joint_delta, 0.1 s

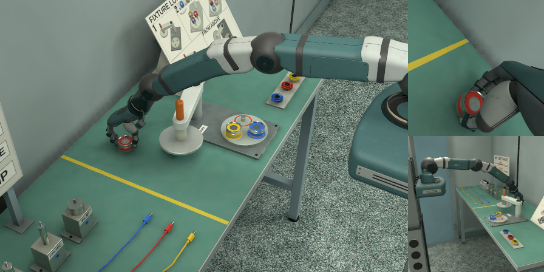R joints -11 87 38 22 0, 792 164 876, -7 -1 -100, 98 20 -7, 40, tips 15 18 124, 21 73 125, 4 73 125. Torso joints 803. Base. Camera -50 1098 1989, 39 -64 -66, -86 -52 -1

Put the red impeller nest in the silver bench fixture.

R500461541498500485t501519496i499489497m500492498 B500500500
